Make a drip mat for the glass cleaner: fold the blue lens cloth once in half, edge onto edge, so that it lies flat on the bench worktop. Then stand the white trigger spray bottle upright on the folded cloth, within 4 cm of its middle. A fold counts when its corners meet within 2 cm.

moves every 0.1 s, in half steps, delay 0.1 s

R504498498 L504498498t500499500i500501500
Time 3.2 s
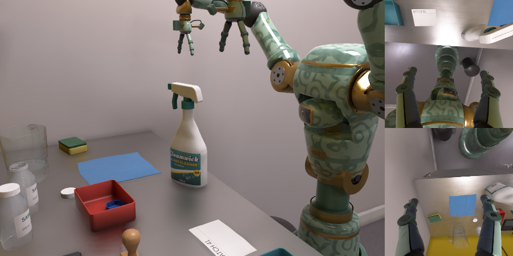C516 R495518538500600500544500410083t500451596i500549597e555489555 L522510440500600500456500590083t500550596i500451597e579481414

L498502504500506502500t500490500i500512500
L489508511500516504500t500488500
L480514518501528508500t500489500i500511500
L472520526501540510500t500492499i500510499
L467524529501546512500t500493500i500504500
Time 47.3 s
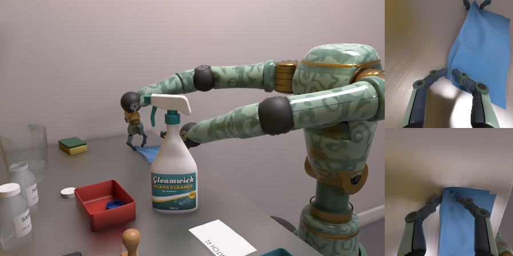C516 R454596526504596529579479558029t500479597i500519597e511539532 L475596488445567550567500574011t500512596i500490596e546545429

R502476498t500494500i500506500 L513480489t500503500
R506456497t500499500 L523464484i500499500
R513444491500498502500t500501500 L536458477498496498500
R517438483502494504500 L550458474497490494500t500499500
R529430470503488508500 L575456468493482485500
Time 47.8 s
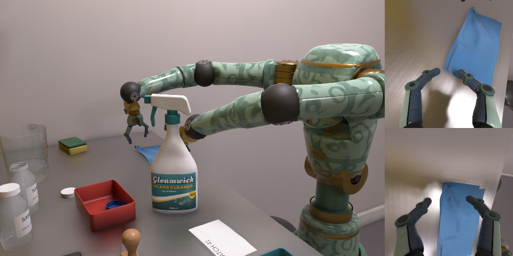C516 R454587524502596529578480559047t500471596i500529597e512535533 L480589483444568548565500576023t500517596i500483597e546537423

R538424455503482514500 L596454462490472479500
R544420450502478518500 L608452459488466477500
R547418448502476518500 L614450457488466475500
R545418448505476516500 L612452453486466473500
R545418448505478516500 L609456447486464473500
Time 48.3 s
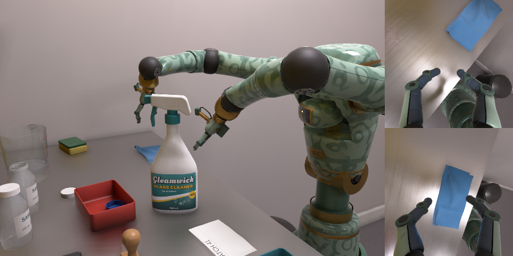C516 R464566512483594530568489573047t500471596i500529597e517526543 L507576472449583525541498591022t500516596i500483597e553519409

R545420448503478516500e506464497 L600462432490464475500e548444458
R545420446503476516500 L590470413496466480500e559456443
R545422442502476518500 L575482398497466486500
R546428436504476518500 L562492387499468490500
R546438430505478516500 L554496382501470492500
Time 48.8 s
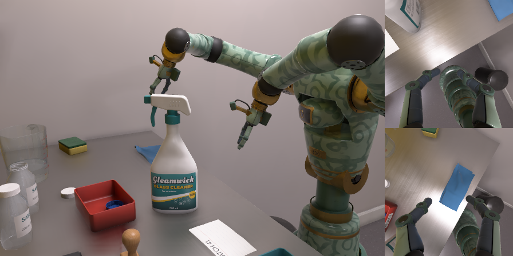C516 R475544496461588527551497586047t500471596i500529597e519517542 L531569448461592504509499600022t500516596i500483597e567505395

R545446423503478516500e498454456 L552494382501470492500e603512422
R545458417503478516500e501448446 L552494384501470492500e612516433
R544468411503480514500e503446436 L552496384501470492500e617528442
R542476407503482512500e502454426 L552496382501470492500e620540454
R540480407501482514500e501468422 L552494382501470492500
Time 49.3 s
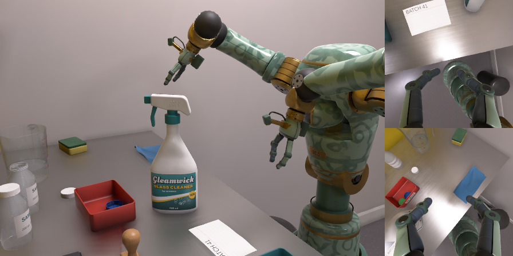C516 R487532473443580520533500594047t500471596i500529597e519504529 L545568415468595495480498598022t500516596i500483597e597510374

R540484407501482514500e503474420 L547494390501472492500e604562477
R540484407503482512500 L544496401501474492500
R540484407503482512500 L535498423501478494500
R538486409501482514500 L524498448498486496500
R538486411501482514500 L512496475498492498500
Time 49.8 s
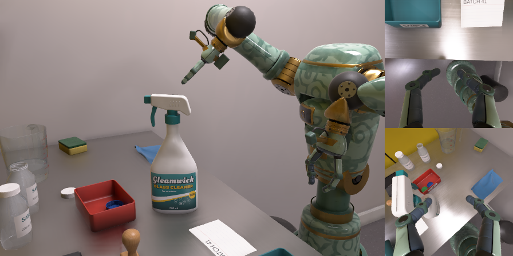C516 R497527446431572511516500599047t500471596i500529597e521496507 L556567389476597490457499590022t500516596i500483597e624524369

R535486415501482512500
R530488432501486510500
R522490454501490508500
R512494477
hold
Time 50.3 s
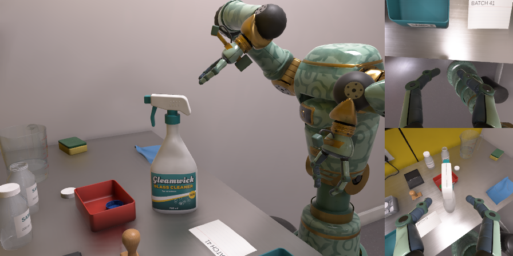C516 R505524427424564503503500600047t500471596i500529597e526494489 L557567386477597489455500590022t500516596i500483597e626526369

hold
hold
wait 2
L500498504
R497500508 L498498506
L498498504
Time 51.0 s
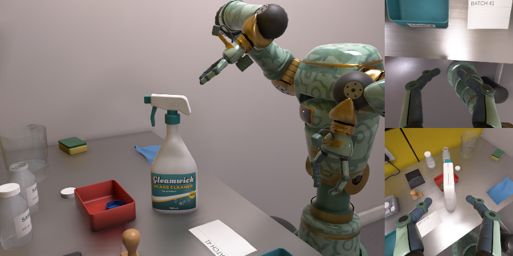C516 R505524427424564502503500600047t500471596i500529597e527494488 L557567387477597489455500590022t500516596i500483597e626526369

hold
hold
hold
R490508503 L500500504
R478520502
R472524502
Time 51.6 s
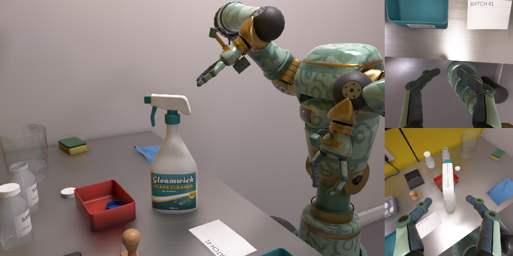C516 R503526427423564502503500600047t500471596i500529597e526495488 L556567387477597489455500590022t500516596i500483597e625525369

R472524504
R472524504
R474522504
R474522504
R474522504
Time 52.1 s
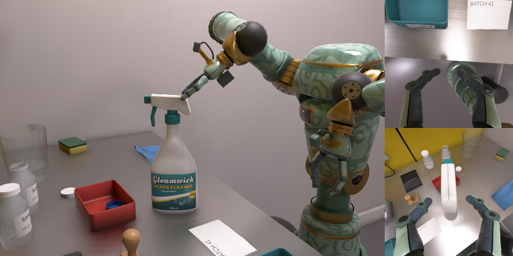C516 R495533427424564503503500600047t500471596i500529597e523499489 L556567387477597489455500590022t500516596i500483597e625525369

R474522504
R478518504
R488510505
hold
hold
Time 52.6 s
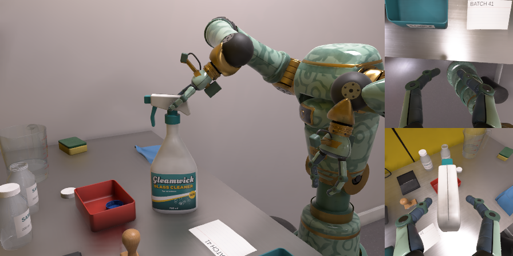C516 R489538427424564503503500600047t500471596i500529597e520503489 L556567387477597489455500590022t500516596i500483597e625525369

R502498502
Rt500505501i500495500
hold
Rt500505500
Rt500505500i500495500
Rt500505500i500495500
